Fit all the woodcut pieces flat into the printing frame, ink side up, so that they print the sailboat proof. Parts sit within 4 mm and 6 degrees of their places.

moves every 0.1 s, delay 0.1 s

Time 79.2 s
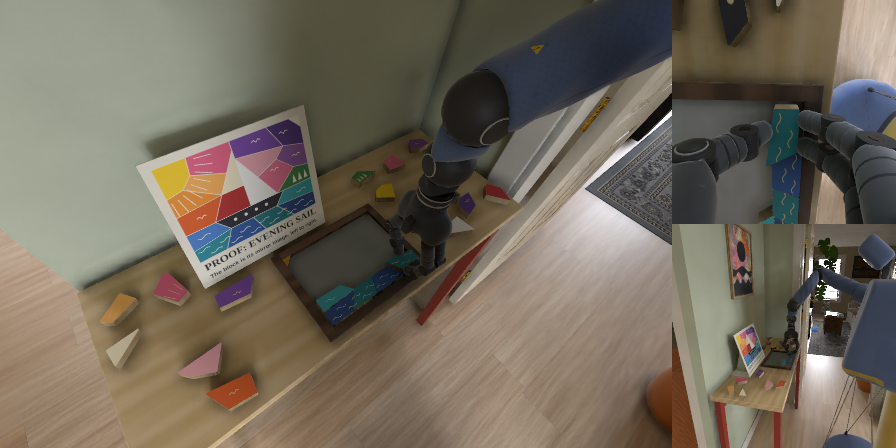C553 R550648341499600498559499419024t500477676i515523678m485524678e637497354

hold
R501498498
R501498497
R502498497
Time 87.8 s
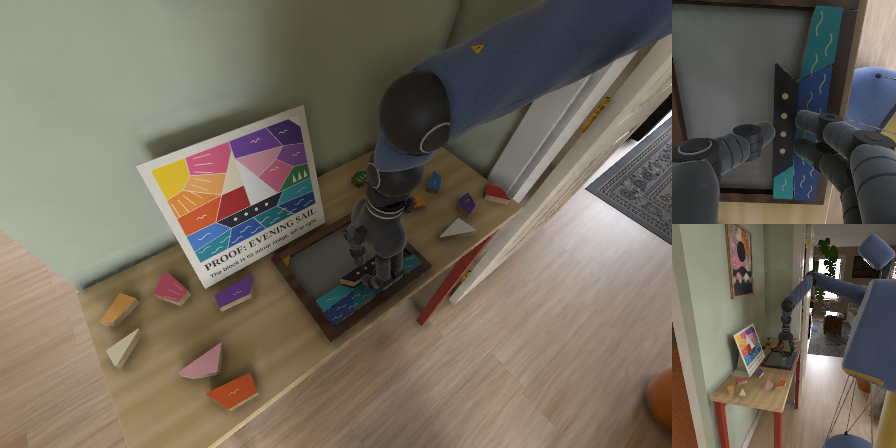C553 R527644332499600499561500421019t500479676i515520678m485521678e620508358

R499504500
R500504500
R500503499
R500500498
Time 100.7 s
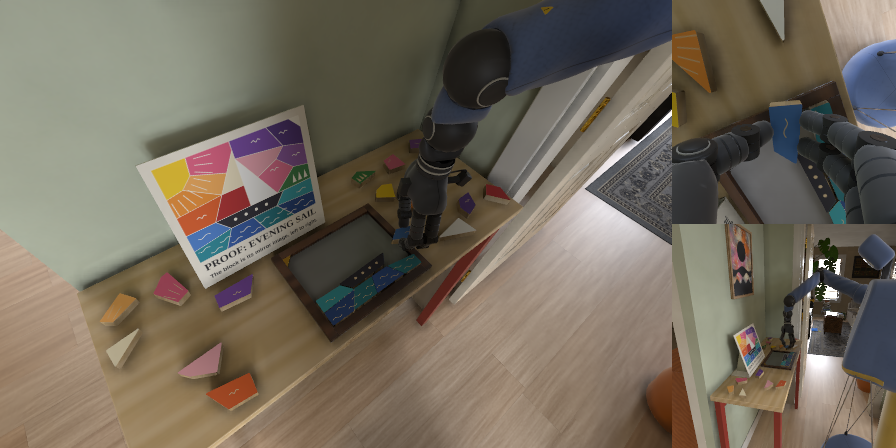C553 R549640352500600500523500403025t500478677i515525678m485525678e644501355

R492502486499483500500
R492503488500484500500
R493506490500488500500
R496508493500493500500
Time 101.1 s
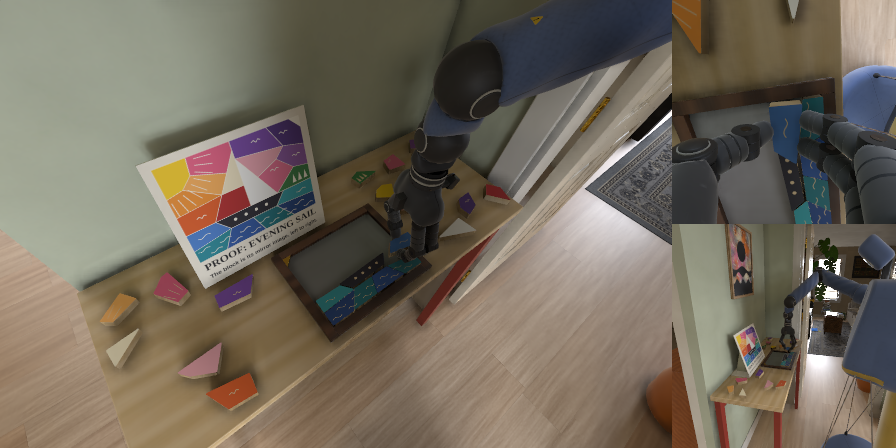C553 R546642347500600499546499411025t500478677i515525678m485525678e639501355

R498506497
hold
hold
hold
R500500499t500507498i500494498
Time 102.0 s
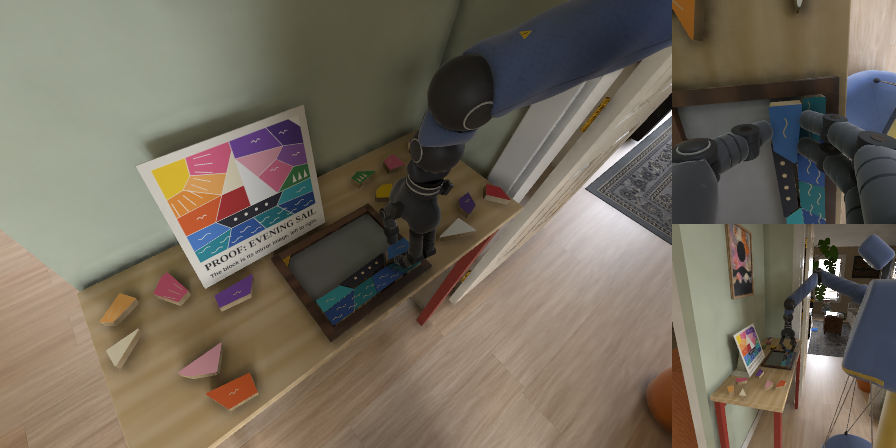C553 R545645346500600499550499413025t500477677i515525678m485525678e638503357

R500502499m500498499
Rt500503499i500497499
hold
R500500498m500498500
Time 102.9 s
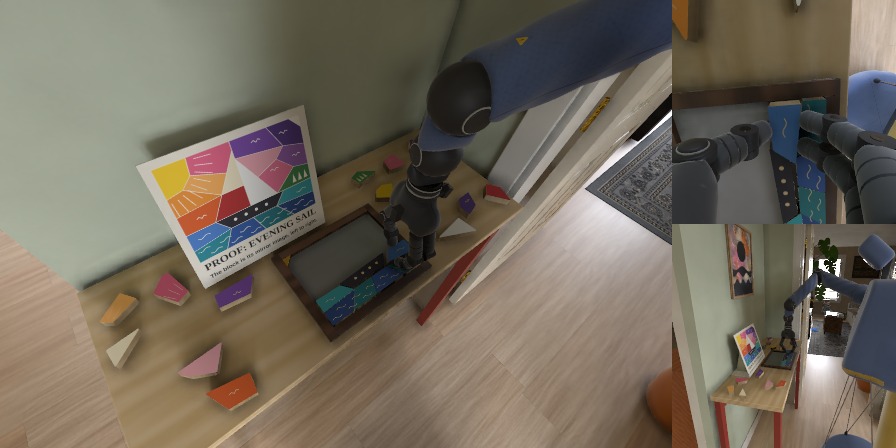C553 R546647346500600499550499413026t500476677i515524678m485525678e637504357

hold
R500500498
R500500497
hold
R500501497
hold
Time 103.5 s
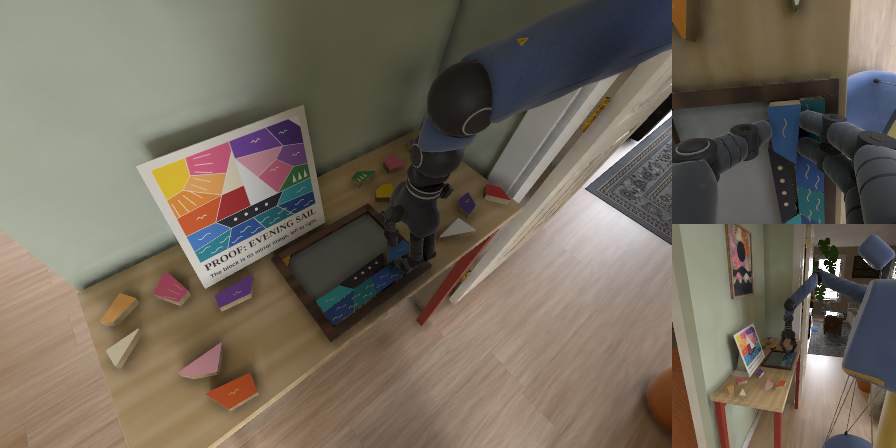C553 R546647346500600499550499413026t500476677i515524678m485525678e637504357

hold
hold
R499499498
R499498498
hold
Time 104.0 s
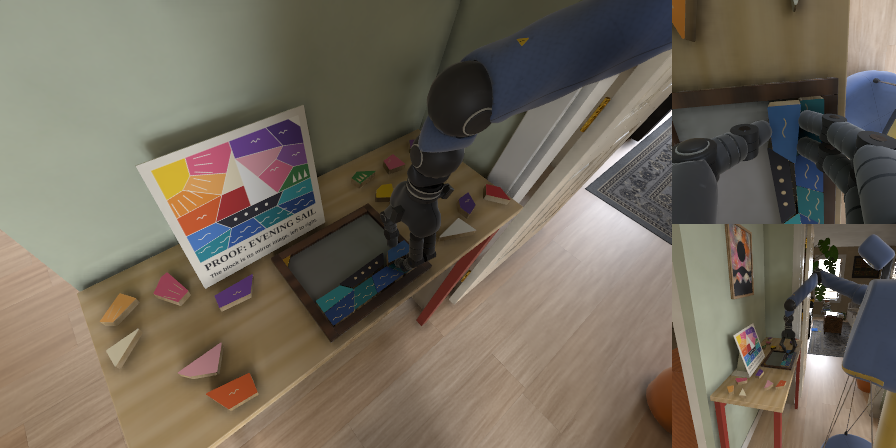C553 R546647345500600499550499413026t500476677i515524678m485525678e637504357

hold
Rt500503499i500499500
Rt500501500m500499500
Rt500499500i500501500m500501500
Rt500498500i500502500m500502500
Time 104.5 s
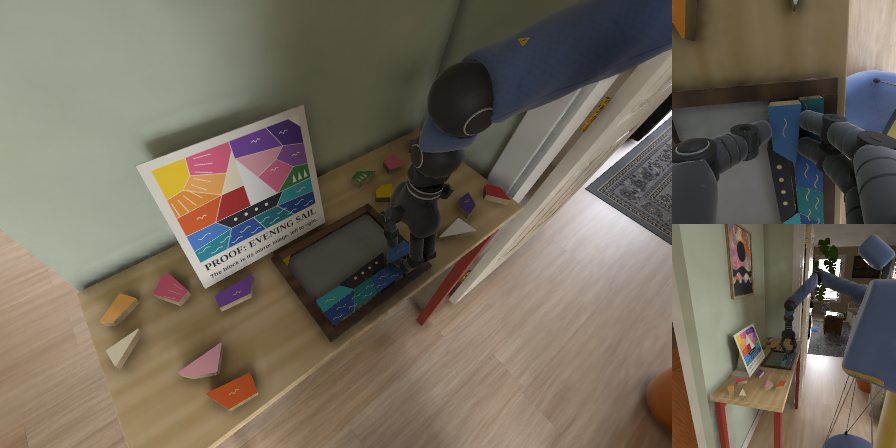C553 R546647345500600499550499413026t500476677i515524678m485525678e637504357

Rt500497500i500504500m500504500
Rt500496500i500505500m500505500
Rt500495500i500505500m500502500
Rt500497499i500504500
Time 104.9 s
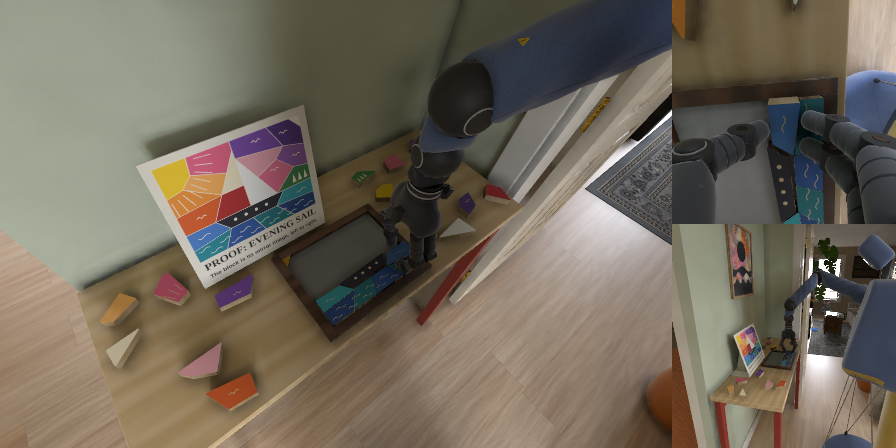C553 R546647345500600499550499413033t500472677i515528678m485529678e637504357

Ri500502500
hold
Ri500499500
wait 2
Rt500505500i500495500m500495500
hold
Ri500495500m500495500
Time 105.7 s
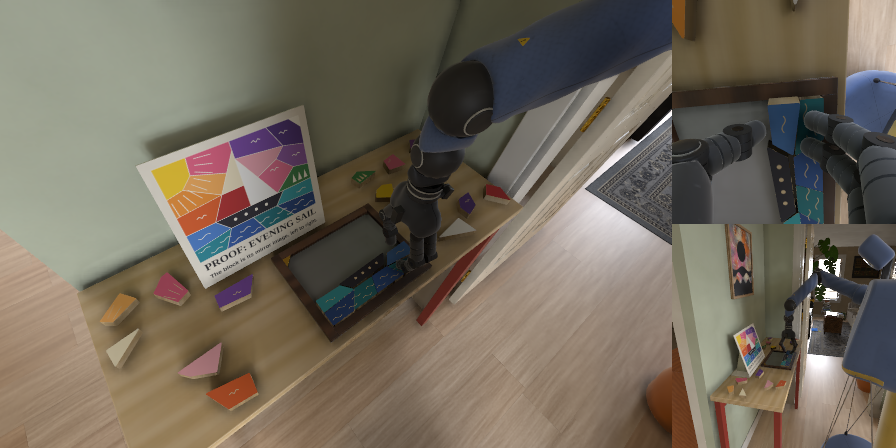C553 R546647345500600499550499413035t500471676i515529678m485528678e637504357

Rt500504500i500495500m500495500
Rt500501500i500499500m500499500
Rt500503499i500498499m500498499
Rt500503499i500498499m500498499
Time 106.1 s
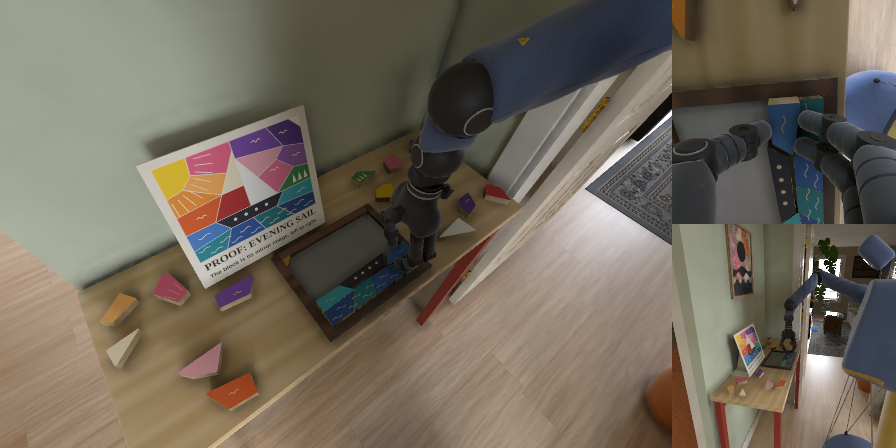C553 R546647345500600499550499413023t500477676i515523678m485522677e637504357

hold
Rm500499500
Ri500499500
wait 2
R499499499
R498499498
R497500497
R496500497
R496499498i500499500
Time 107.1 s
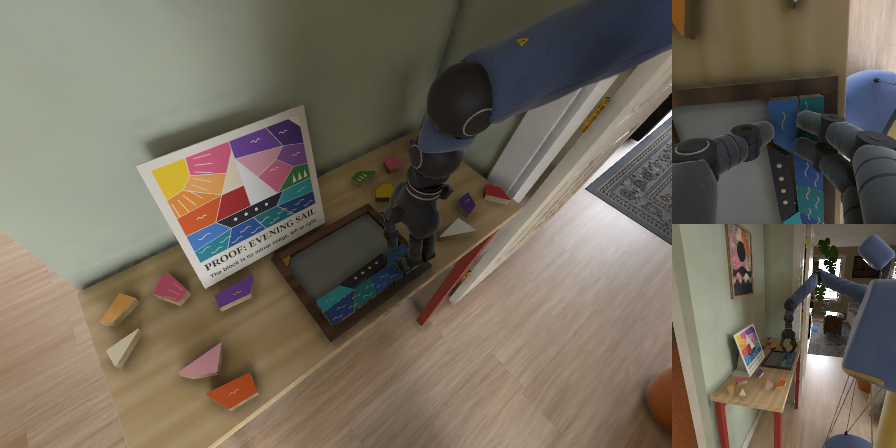C553 R545647345500600499550499413020t500478676i515522677m485521677e637504357

hold
hold
Rm500499500
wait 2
R499489499t500501500
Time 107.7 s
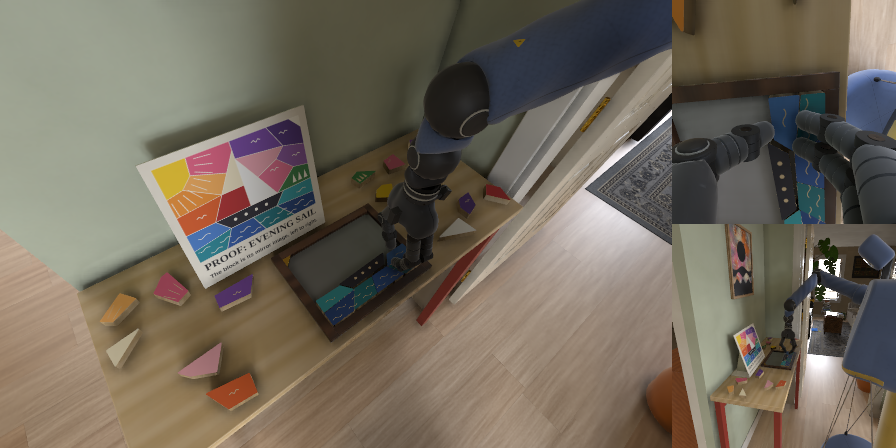C553 R544647345500600499550499413020t500478675i515521677m485520677e636504357

R500480501
R509475505500501500500
R520477510500503500500t500498501i500500501m500501501e528487492
R531484515500506500500t500500501i500499500m500499500e537491492
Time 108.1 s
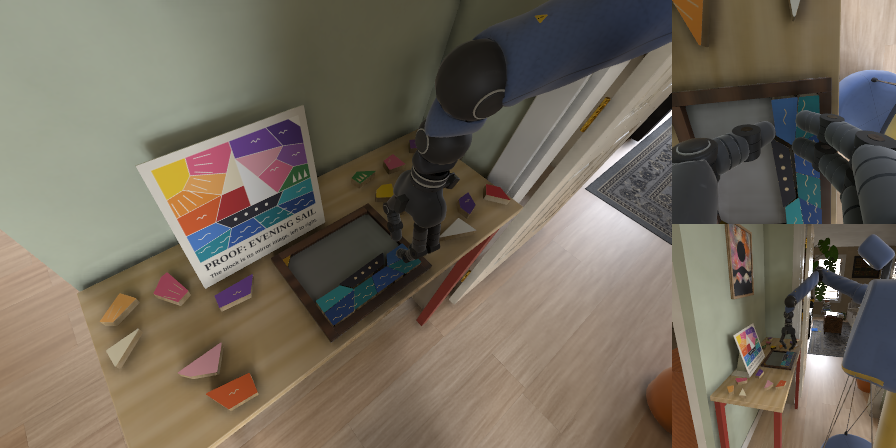C553 R547639347500600499548499413019t500479675i515521677m485520677e640500355

R539494518500507500500t500501500m500499500e541500493
R541499521500507500500t500499500i500500501m500501500e541503493
R539500522500507499500i500500501
R537499522501507499500
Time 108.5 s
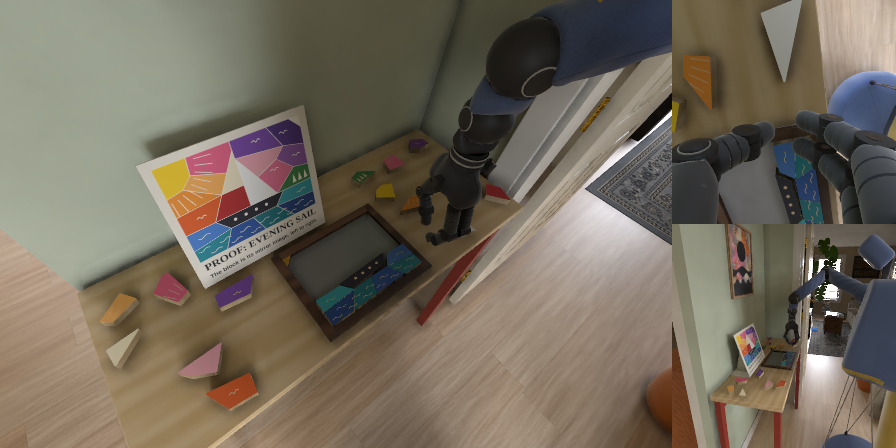C553 R564636356499600499539499408020t500478676i515521678m485520678e657497352

R538499522501507499500
R536504520501507500500e539521494
R532511517501506500500e535528497
R521516510e519523500
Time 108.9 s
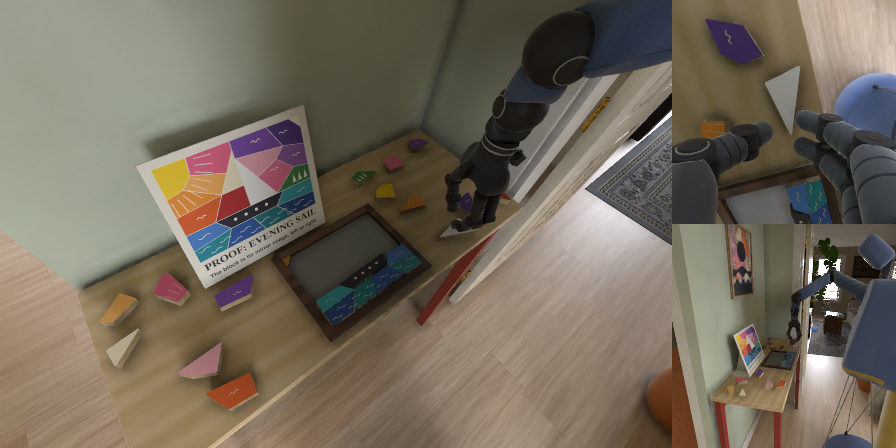C553 R581638366499600500529500404021t500477676i515521679m485521678e674502348

R506516503500501499500
R499510499
hold
R499498498
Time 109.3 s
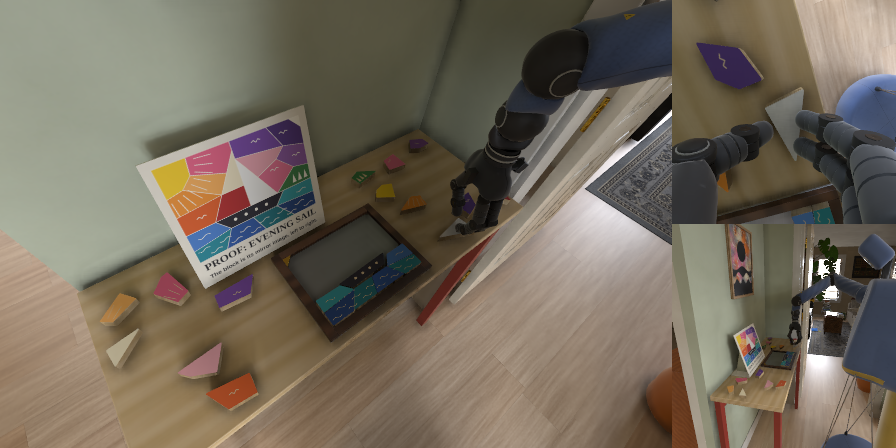C553 R584644368500600499527499404021t500477676i515521679m485521678e679509349

R500498498501500500500
hold
R499499499
hold
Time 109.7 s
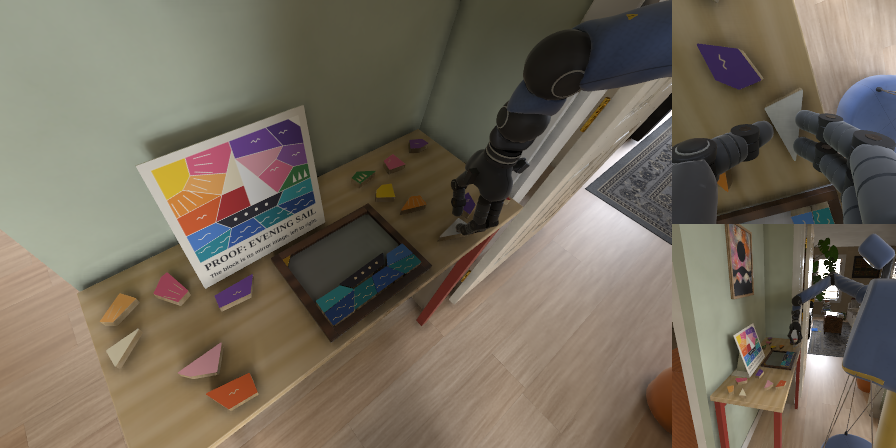C553 R584644368500600500527500404021t500477676i515521679m485521678e679509349

hold
R499499498t500491500i500509499m500509500
R499501498t500486500i500515499m500514500
R500502498i500513500
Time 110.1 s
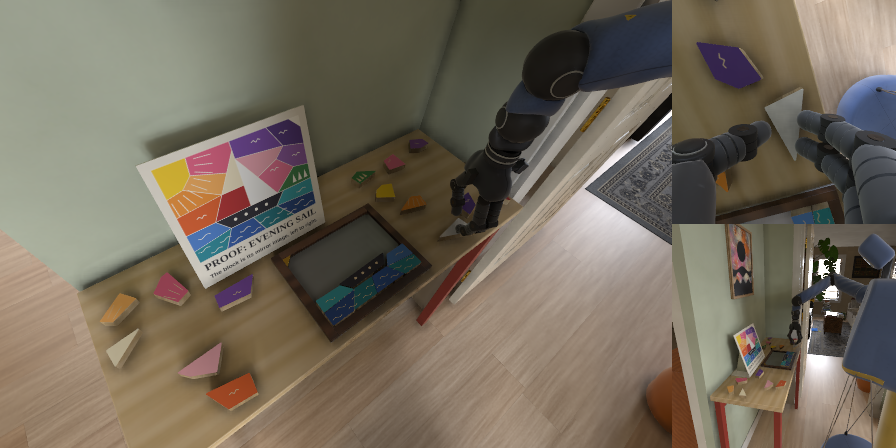C553 R584644368500600500527500404030t500472676i515525678m485526678e679509349

R500503498
R500505498
R500506498
R500507498
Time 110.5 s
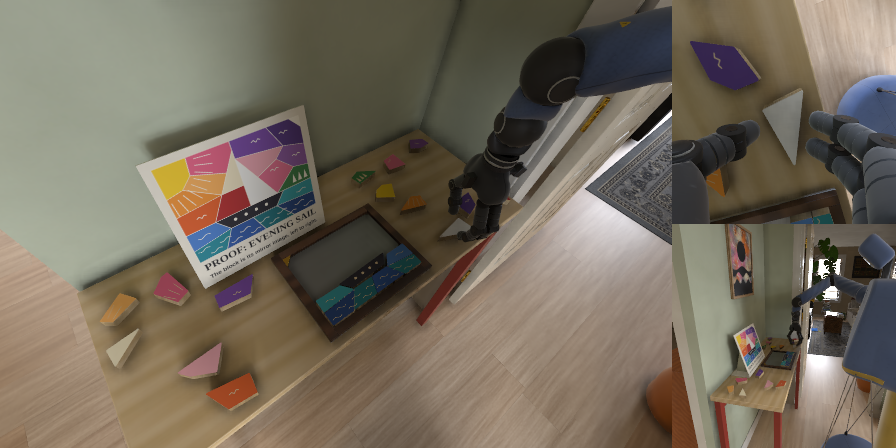C553 R584647367500600500527500404049t500464676i515535678m485535678e679510349

R499508498
R499508499
R499505499
R499502499
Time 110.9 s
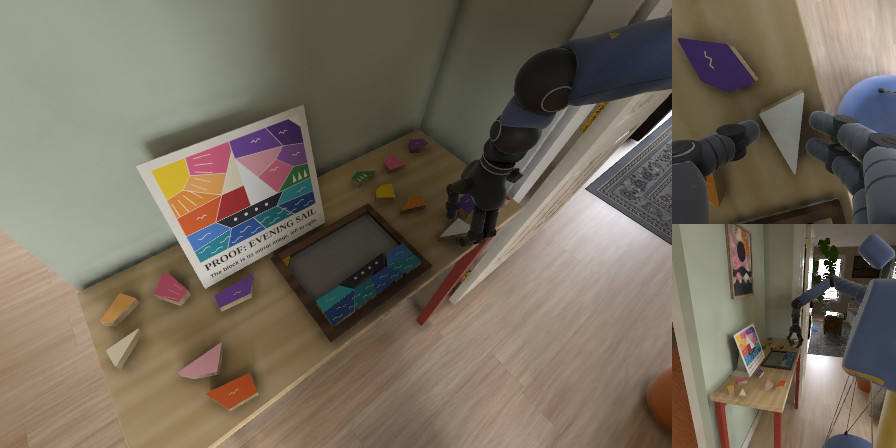C553 R584651367500600500527500404049t500463676i515535678m485535678e678513350

hold
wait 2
R499500499
R499502499
hold
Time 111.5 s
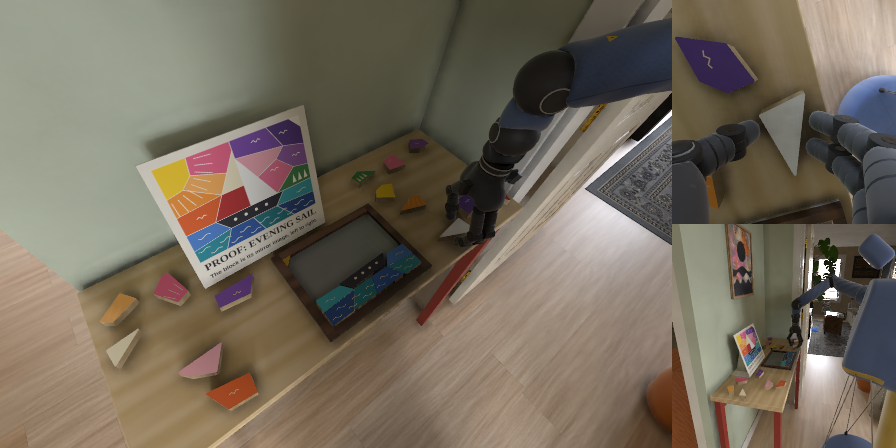C553 R584651367500600500527500404049t500463676i515535678m485535678e678513351

hold
hold
Rt500504500i500495500m500495500
hold
Rt500504500i500495500
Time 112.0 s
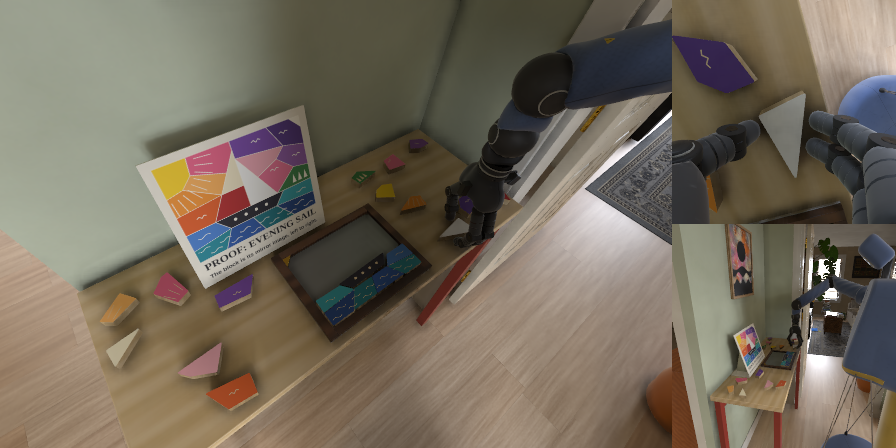C553 R584652367500600500527500404047t500464676i515534678m485534678e678514351

Rt500504500i500495500m500496500
Rt500504500i500495500m500496500
Rt500504500i500495500m500496500
Rt500504500i500495500m500496500
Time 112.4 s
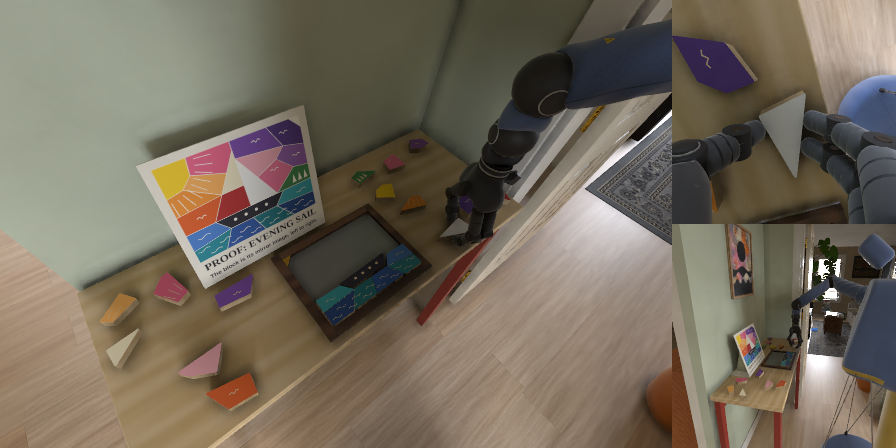C553 R584652367500600500527500404036t500470676i515528678m485528678e678514351

Rt500499500i500500499m500496500
Rt500501500i500498499m500499500
Rt500505498i500496498m500498499
Rt500509498i500494499m500496499
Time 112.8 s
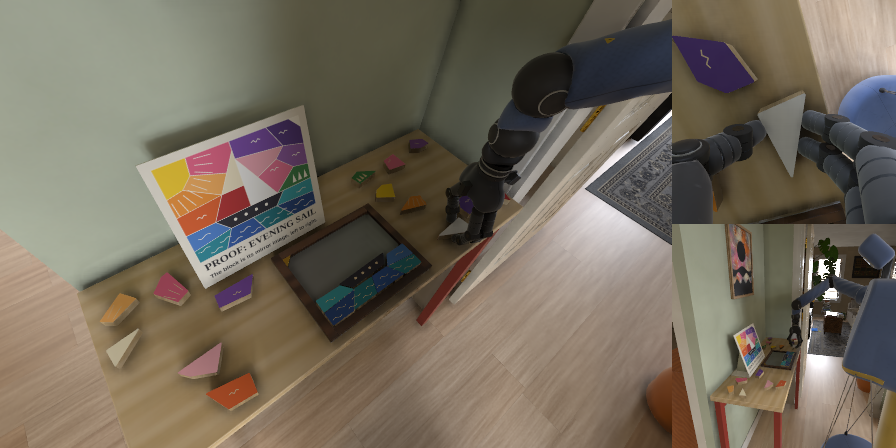C553 R584652367500600500527500404033t500470677i515526678m485525678e678514351

Ri500494499
Ri500493499m500496499
R499494498i500491498m500496499
R499486499t500506499i500491498
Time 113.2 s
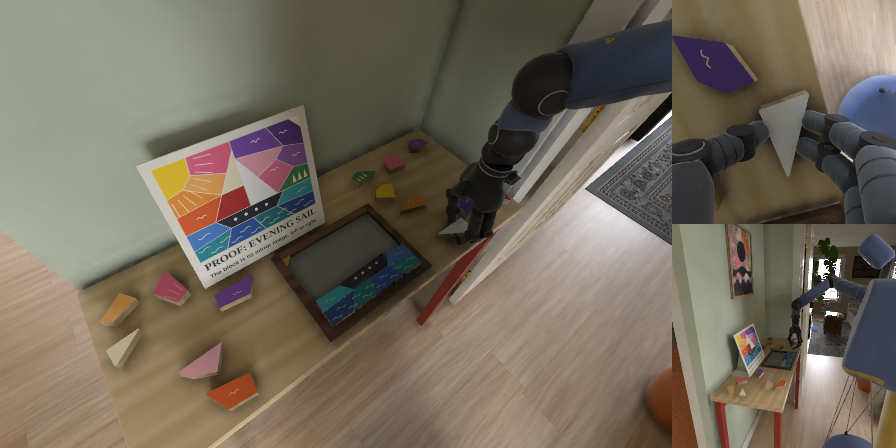C553 R584652367500600500527500404028t500474676i515526678m485523677e678514351

R496479497500503499500t500506498i500491498e499488496
R489475494500508499500t500507498e494486498
R481477492500512500500e489490501
R476484492500515500500
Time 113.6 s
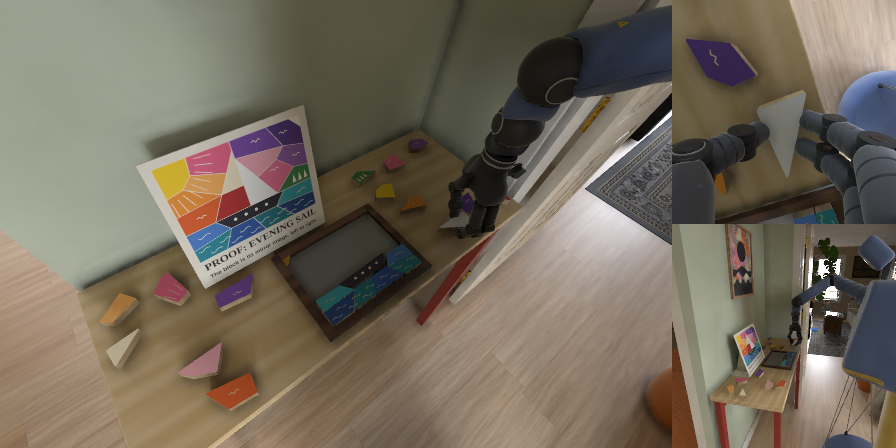C553 R582644366500600500522500402026t500475676i515524678m485522677e677509349

R474492491500517500500
R473495489500518500500
R475498488500518500500
R476498488500518500500
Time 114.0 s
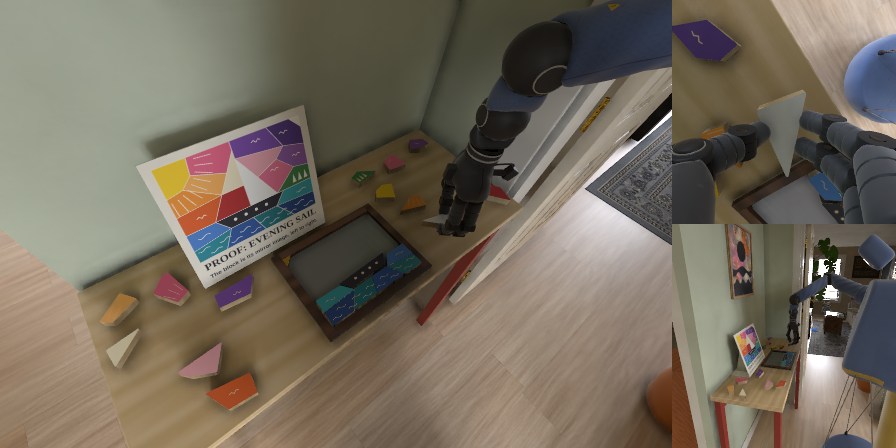C553 R571640362500600500496500400025t500475676i515524678m485522677e668508352

R476498489500518500500e480502507
R475497489500518500500e479502506
R474498489500518500500e479505506
R474499489499517500500e479506507
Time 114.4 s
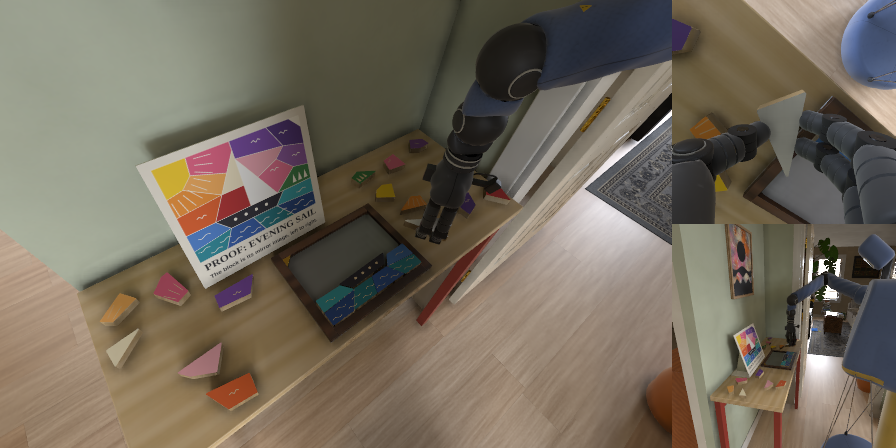C553 R561640358500600500469500405025t500475676i515524678m485522677e658508355

R473498489500517501500e478505506
R473498488500518500500
R473499488500518500500
R473499489500518500500
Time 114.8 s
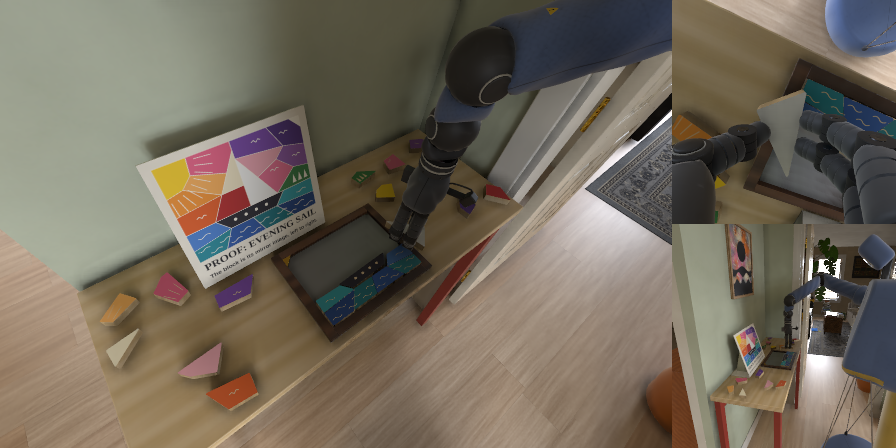C553 R549640353500600500444500417025t500475676i515524678m485522677e648510357

R474500489500518501500
R473499489500517501500e477505503
R474499488500517500500
R473499487500518500500
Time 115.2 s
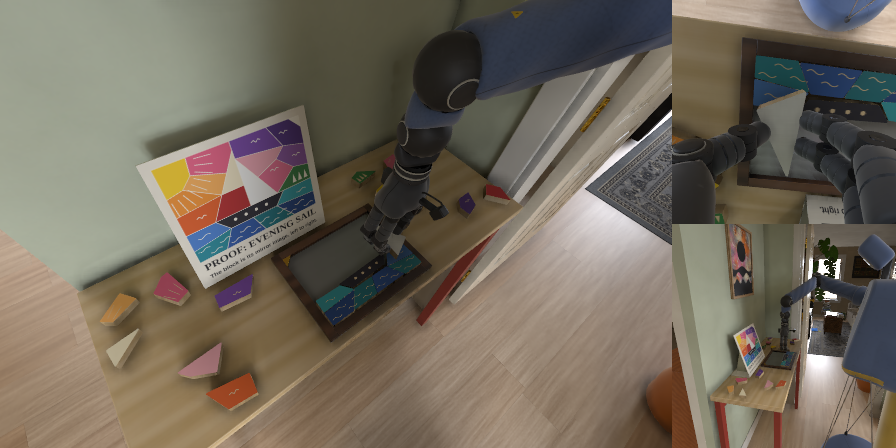C553 R538640348500600500424500435025t500475676i515524678m485522677e637512359

R474500488500518500500
R476501490501517500500
R476502490501517501500
R477503490500517501500
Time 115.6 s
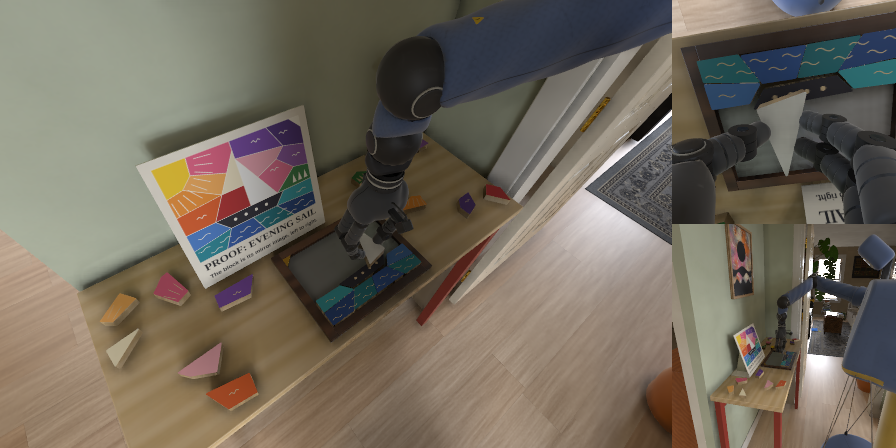C553 R527640344500600500409500459025t500475676i515524678m485521677e625515360

R480506491500514500500i500491498m500498500e481509501
R486509494500508500500e485508501
R492508496500504500500
R497503499
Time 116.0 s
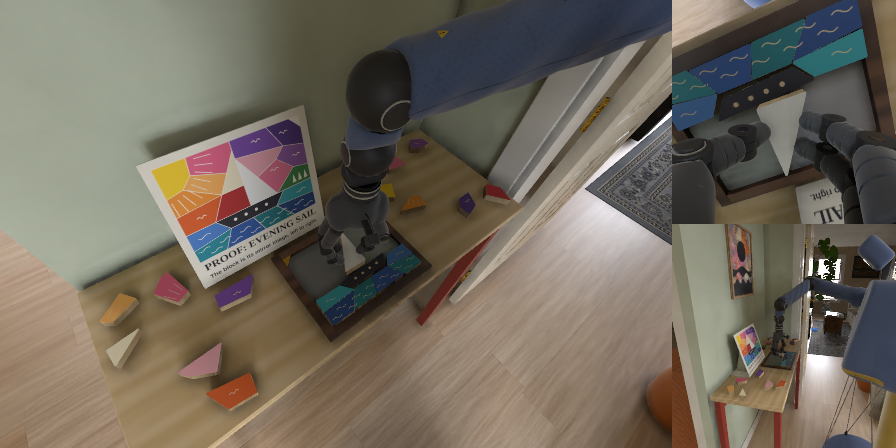C553 R518643340500600500402500478025t500475676i515524678m485521677e617519360

hold
hold
hold
R498499499500499500500t500505499i500493498m500499500
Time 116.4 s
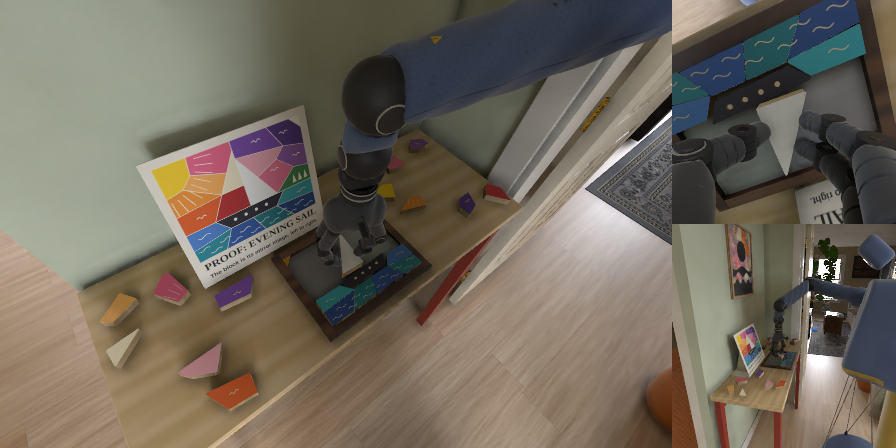C553 R518645340500600500402500479025t500475676i515523679m485521677e616520361

R498501500500498500500t500504499i500494498
R498503500500497500500t500503499m500501500
R498504500500497500500i500496498
R499505499t500502500i500496499m500499500
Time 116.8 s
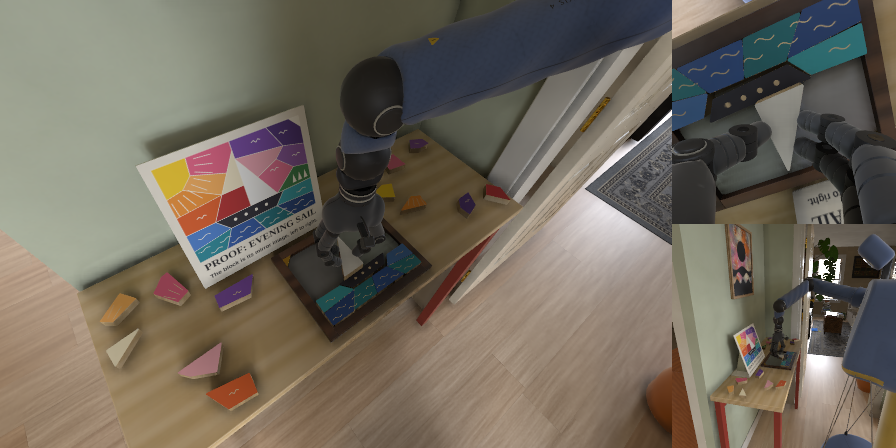C553 R517645341500600500403500476023t500476676i515522678m485521678e616520361

R499505499i500497499m500499500
R499504498
R500504498
R500505498
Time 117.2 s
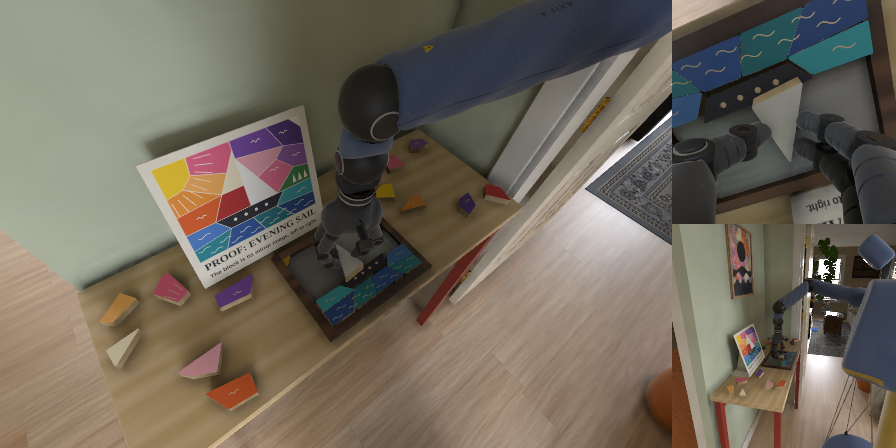C553 R517648341500600500403500475023t500476676i515521677m485521678e615522361

R499504498i500498500
R499502498
R500500497
R502499497
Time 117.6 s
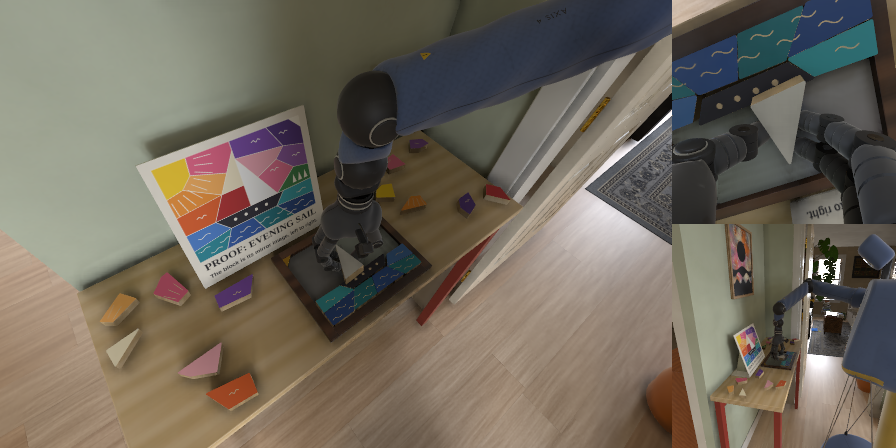C553 R517650340500600500403500475023t500476676i515521678m485521678e615523361

R502499497
hold
R501499498
R501499497
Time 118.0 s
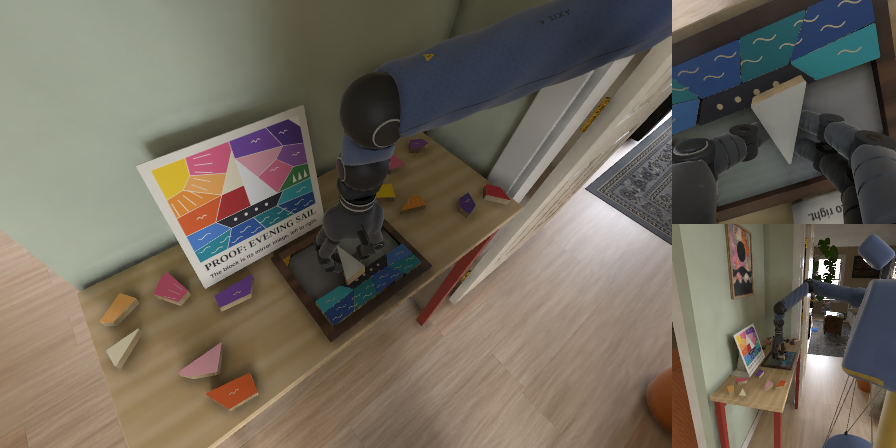C553 R518650340500600500403500475023t500476676i515521678m485521678e615524361

R501499497
hold
R500499499
hold
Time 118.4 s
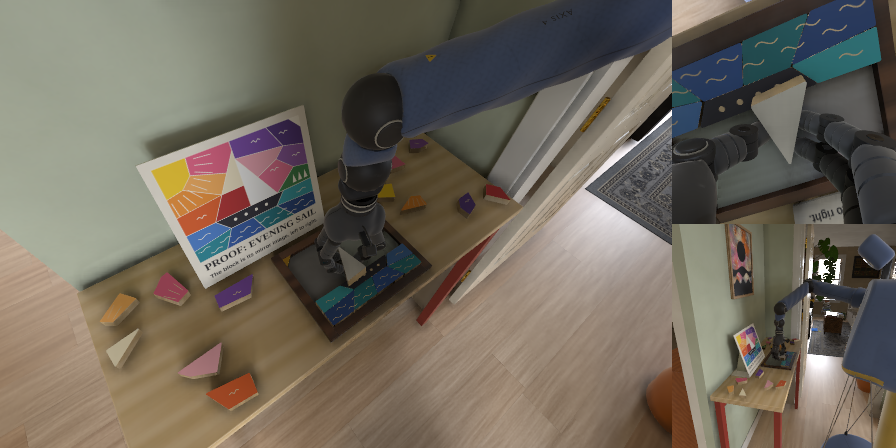C553 R518650339500600500403500475023t500476676i515521678m485521678e616524361

hold
R499498499
R499498500
R498498502
R497498504
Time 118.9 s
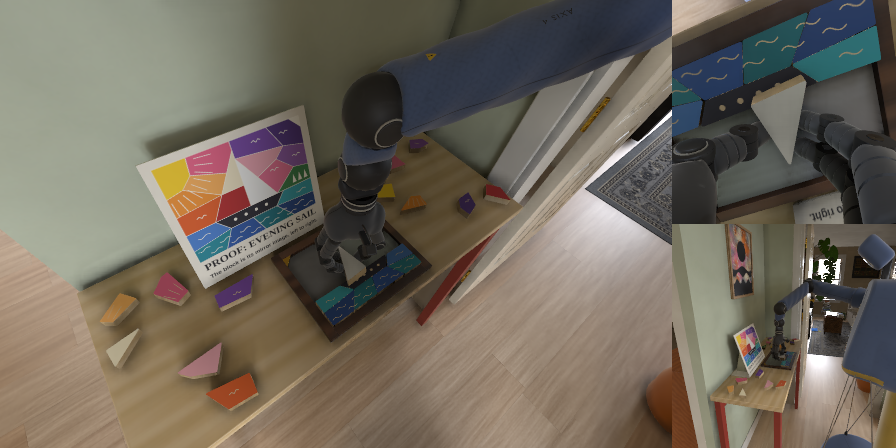C553 R518649340500600500403500475023t500476676i515521678m485521678e616523361

R496498505
R496498504
R496498504
R496498504501500501500
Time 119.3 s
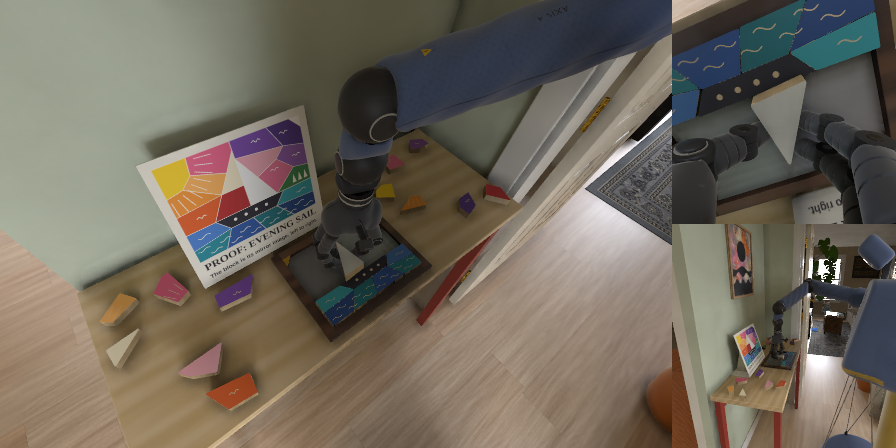C553 R517649342500600500403500475023t500476676i515521678m485521678e615523361

R497498502503501503500
R499499499505502504500
R501500497506502504500e508499500
R501500497506502504500
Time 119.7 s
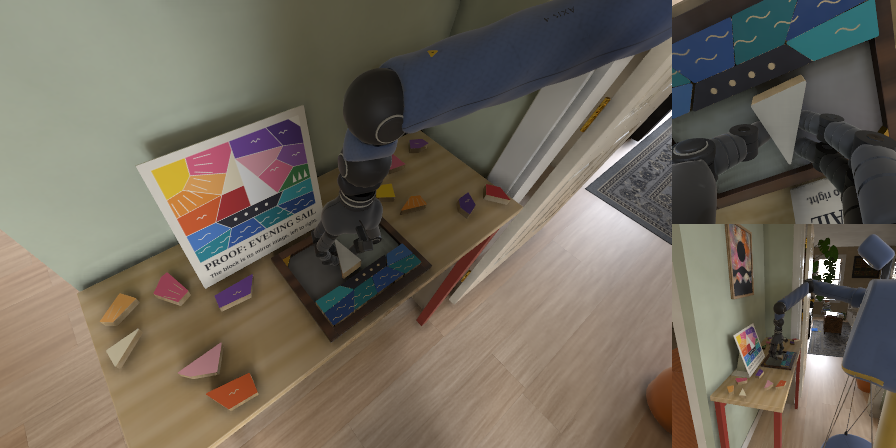C553 R516649343495600505403497477023t500476676i515521678m485521678e617524361

R500499498505502505500
R501498498505502505500
R501500497506502504500
R500500497506502504500
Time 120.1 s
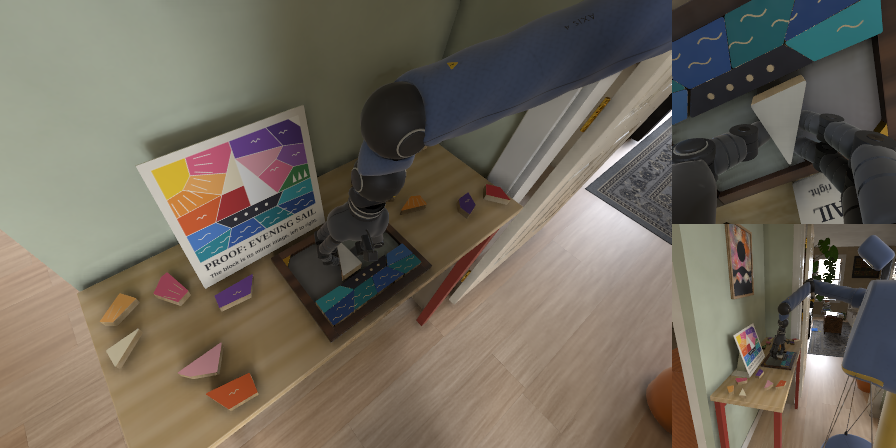C553 R517649343489599513402492479023t500476676i515521678m485521678e621523361

R501499497504502503500
R501499498503501502500
R501499498
hold
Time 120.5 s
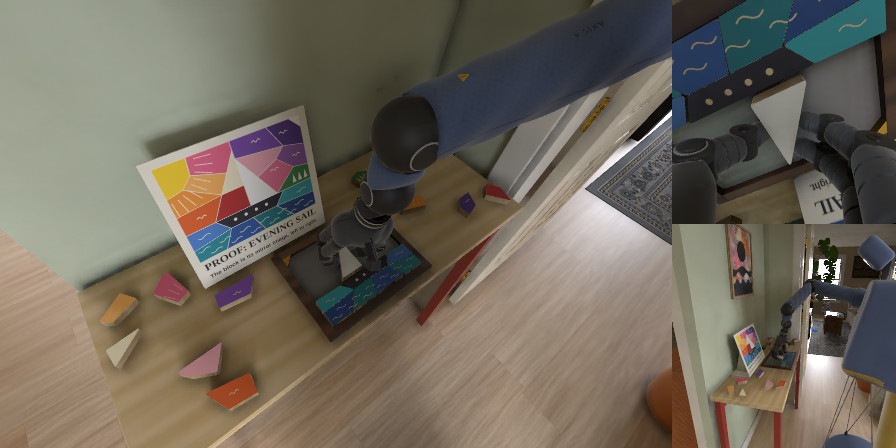C553 R517649342485597519402489481023t500476676i515521678m485521678e622524362

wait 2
R500500498
R501501498
R501501498499500500500
R501500498
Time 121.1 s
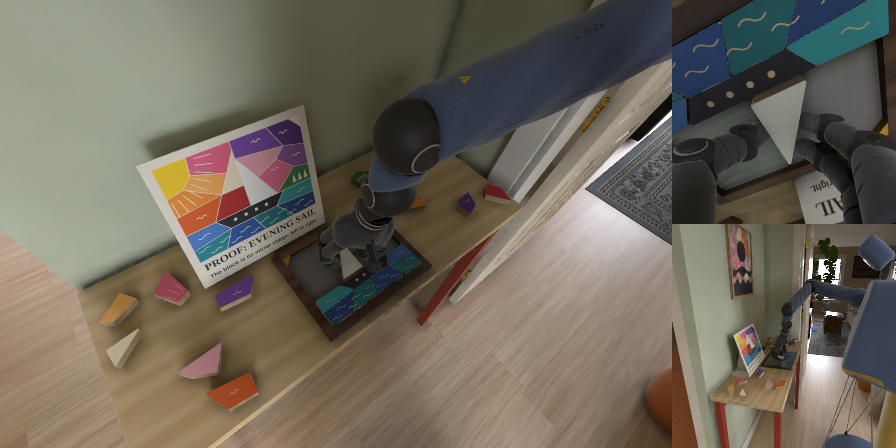C553 R517650342485597519402489481023t500476676i515521678m485521678e622524362

R501500498499501499500
hold
hold
hold
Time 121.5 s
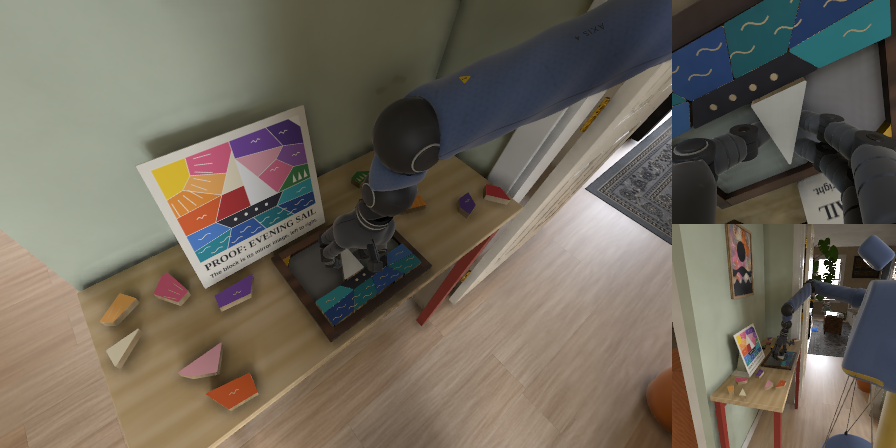C553 R518650342486597518402489482022t500476676i515521678m485521678e622524362

Rt500501500i500499500
Rt500499500i500501500m500501500
Rt500497500i500502500m500503500
Rt500496500i500504500m500504500
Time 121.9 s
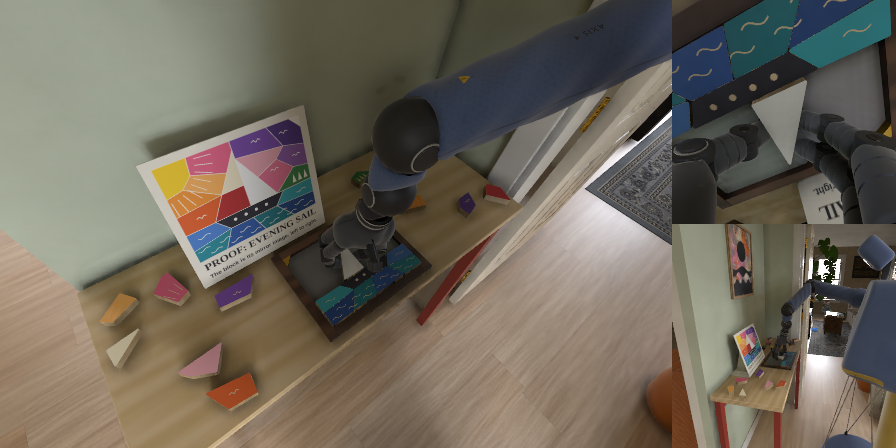C553 R518650342486597518402489482023t500476676i515522678m485521678e622524362

Rt500495500i500504500m500504500
hold
Rt500496501
hold
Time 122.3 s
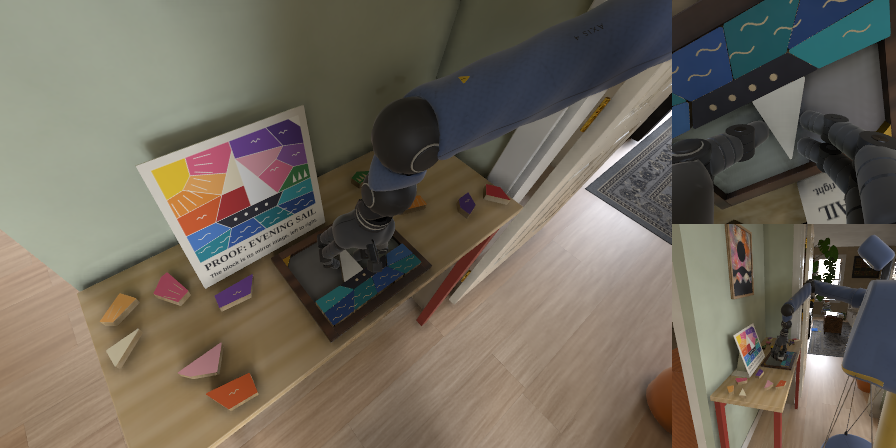C553 R518650342486597518402489482032t500472676i515526678m485526678e622524362

hold
R500491499t500497501
R501481500500499500500e507487498
R501474505499495500500t500501500i500501500m500501500e512483497
R501474511499491499500t500501500
